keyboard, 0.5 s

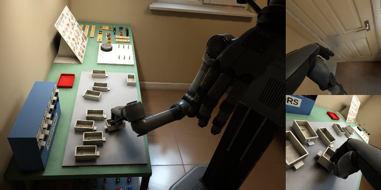R -44 759 745, -4 100 8, -47 -9 88, 0, tips 17 38 123, 24 53 125, 6 52 124, -13 40 66. L 160 232 303, 0 100 0, 75 0 66, 96, tips 17 13 122, 29 -106 123, 6 -107 125, -18 -107 121. Camera 812, 6 61 79, 99 -11 0

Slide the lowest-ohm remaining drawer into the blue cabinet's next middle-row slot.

R> r24 w2 q16 thumb 2 11 -6 index -1 -7 -4 middle 0 -5 -3 ring 0 0 -4
